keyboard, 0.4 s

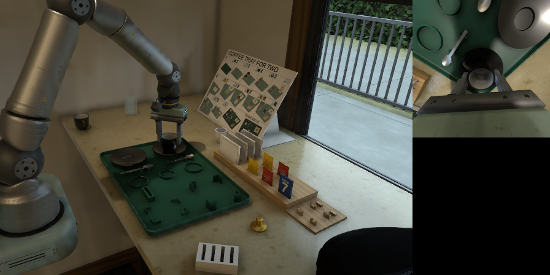R -107 514 1059, 0 100 0, -97 0 26, 57. Base. Camera 566, 1 43 90, 100 -3 0

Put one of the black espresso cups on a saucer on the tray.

> f1 z13
